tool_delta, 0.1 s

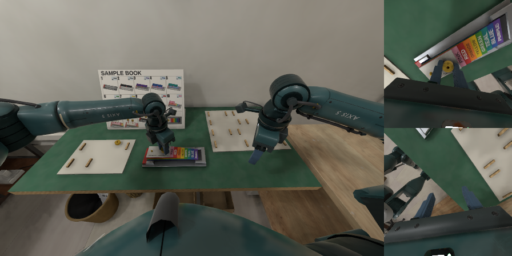R 204 340 251, 0 100 0, 46 0 89, 66. L -115 421 324, 0 100 0, 73 0 -68, 25. Base. Camera 1367, 0 68 73, 100 0 0

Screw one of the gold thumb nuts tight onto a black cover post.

L500500500500500505496 B500500500
